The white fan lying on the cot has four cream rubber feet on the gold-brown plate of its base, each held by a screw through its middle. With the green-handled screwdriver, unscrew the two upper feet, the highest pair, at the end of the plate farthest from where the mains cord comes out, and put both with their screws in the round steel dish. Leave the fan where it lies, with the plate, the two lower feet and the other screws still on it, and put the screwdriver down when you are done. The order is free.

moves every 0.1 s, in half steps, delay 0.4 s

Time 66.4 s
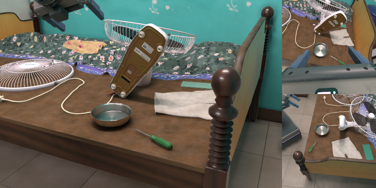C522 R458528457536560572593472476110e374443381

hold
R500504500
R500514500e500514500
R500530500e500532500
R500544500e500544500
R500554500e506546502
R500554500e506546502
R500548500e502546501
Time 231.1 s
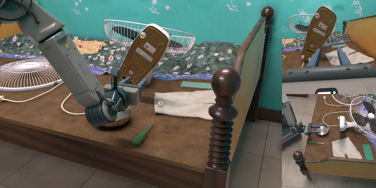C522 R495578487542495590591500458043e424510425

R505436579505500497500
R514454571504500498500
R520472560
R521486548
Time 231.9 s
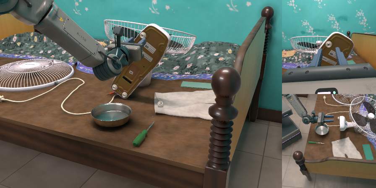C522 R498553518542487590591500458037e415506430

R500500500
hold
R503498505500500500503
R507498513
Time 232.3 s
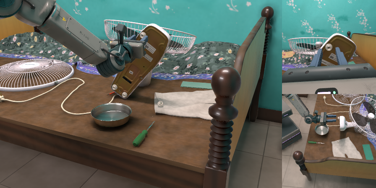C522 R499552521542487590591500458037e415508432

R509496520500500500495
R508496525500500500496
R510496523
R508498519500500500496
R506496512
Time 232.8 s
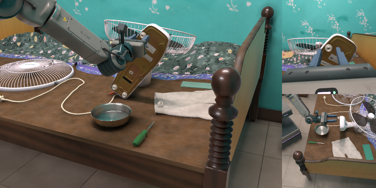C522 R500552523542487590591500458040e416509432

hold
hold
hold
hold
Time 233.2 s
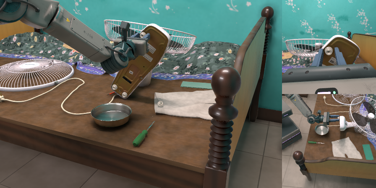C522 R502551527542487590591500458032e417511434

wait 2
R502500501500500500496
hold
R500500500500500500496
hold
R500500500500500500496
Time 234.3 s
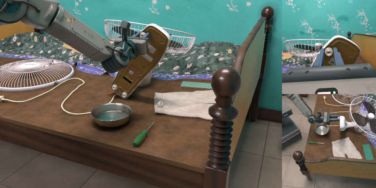C522 R502551528542487590591500458024e417512434

R500500500500500500505
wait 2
R491504480499500502500
R481512456496502502500
R470528432487504507500
R463546421477506515500
R455564422467510522500
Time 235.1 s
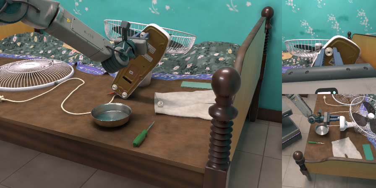C522 R502551528542486590591500458021e417512434

R448580434459512526500
R441590455454512527500
R442592470453514529500
R440594482452514531500
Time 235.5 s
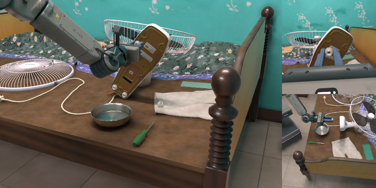C522 R496558514545499589589502455021e412504429

R439592484452514531500
R440592482452514531500
R440592482453514529500
R450594485460512524500
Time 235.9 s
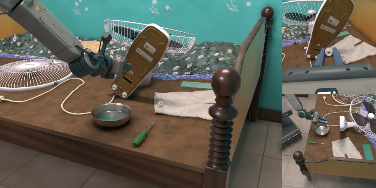C522 R484576505550535579584504446021e403496425

R464598494468510520500
R483592502481506513500
R499578507
R505558509
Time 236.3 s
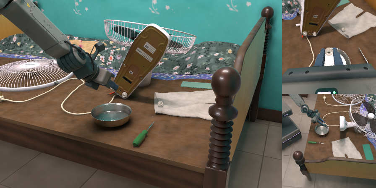C522 R472595502546567558578502437021e399494426

R506542508
R503520505
R502508501
hold
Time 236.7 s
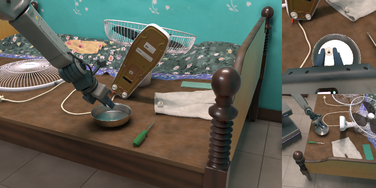C522 R469613502542577548575500434021e402501433

hold
R501500498
R501504498
R501506498
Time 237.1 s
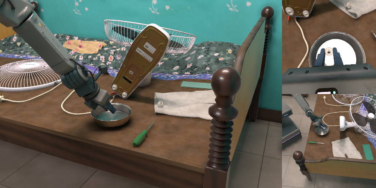C522 R470617503542577549575500434021e403505438

R501508498
R503506497
R504506498
R501506498e508504499
R500508500
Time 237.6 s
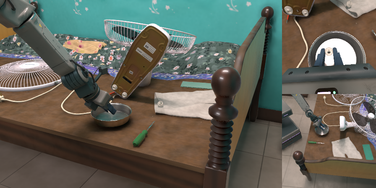C522 R470618503542577549575500434021e403506438

R501508498
R500508500
R500506500
R500500500
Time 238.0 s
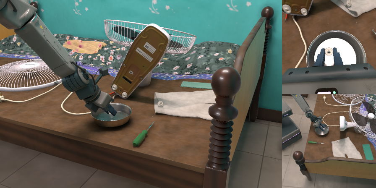C522 R470619503542577549575500434021e403507439

hold
hold
hold
hold
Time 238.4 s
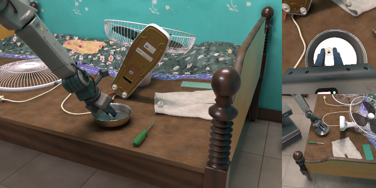C522 R471620503542576549575500434021e404507439

hold
hold
R500498500500500500514
R500498500500500500509
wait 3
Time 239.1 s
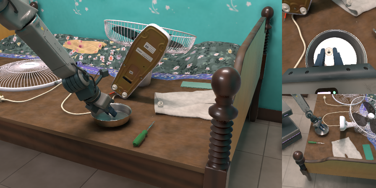C522 R471620503542577549575500434021e404507439

hold
R497478497
R495452493500500500505
R498420493
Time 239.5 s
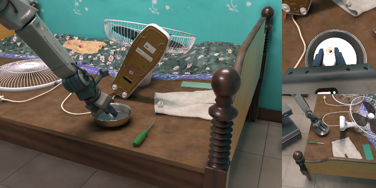C522 R471620503542577549575500434030e404507439

R508408496501498498500
R544422510507494495500
R579454526511492493500
R605488536513490493500
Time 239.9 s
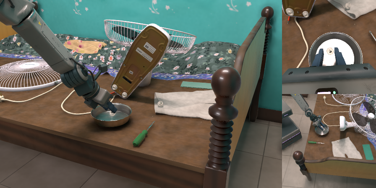C522 R470613502542577549576500434030e403504436

R609500540515490491504
R611506541516490490500
R608506544516488490500
R605510542516488490500
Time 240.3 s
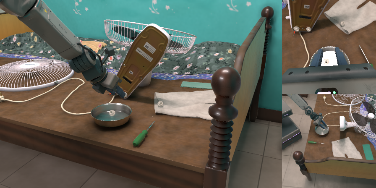C522 R480600505543573554578500438035e411499425

R599516537513492490500
R573530536511496493500
R548544533505498497505
R526546529
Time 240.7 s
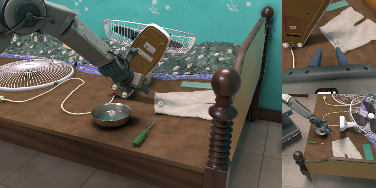C522 R505602515543563565583500445039e437518416

R514538521
R506520512501500498497
hold
hold
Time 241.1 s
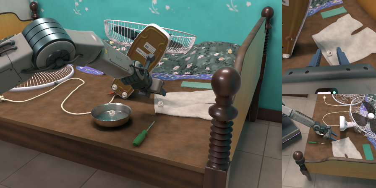C522 R516608521543559568585500447044e447533415

hold
hold
hold
hold
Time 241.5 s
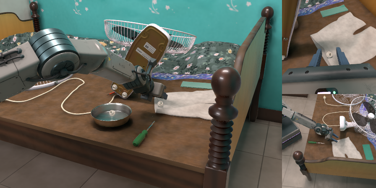C522 R517611523543559568585500447041e448539417

R502514504500500500503
R502526510500500500496
R503536513500500500496
R504532511
R505530509500500500496
R505522507
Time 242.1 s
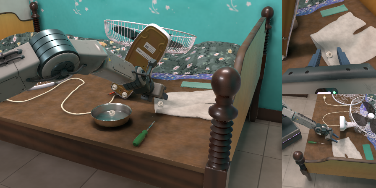C522 R517613523543559568585500447044e448540418

R502510504
hold
R500500500
hold
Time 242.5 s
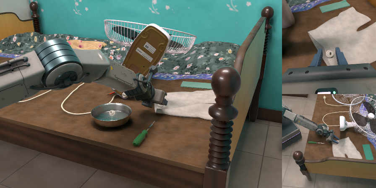C522 R518619526543559569585500447037e449546420

R501500498500500500496
hold
R500500500500500500496
hold
R500500500500500500496
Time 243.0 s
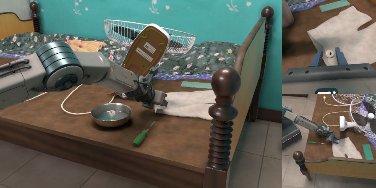C522 R518620526543559568585500447037e449548421

hold
R500500500500500500496
hold
R500500500500500500496
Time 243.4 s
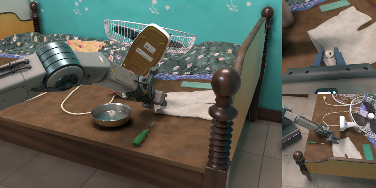C522 R518620526543559569585500447030e449548421

hold
R500500500500500500496
R500500500500500500505
hold
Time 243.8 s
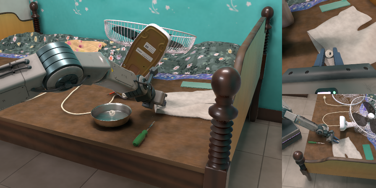C522 R518620526543559568585500447022e449548421

hold
R495480491
R485460480
R470438468499500502500
R450440460496502505500
R428454449492504506500
R410472445488508508500
R404484440485510509500
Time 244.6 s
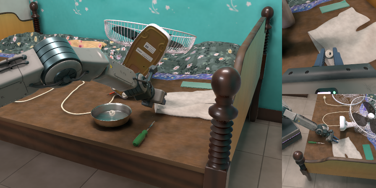C522 R517616524543558569585500447022e448543420

R403486439485510509500
R403488439488510508500
R403490442488510508500
R410504445488510508500
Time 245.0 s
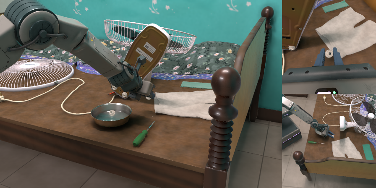C522 R504607514543563565583501444022e434519422

R422522450489508507500
R447544464492504504500e459496526
R469554478496502502500e481516533
R486556486
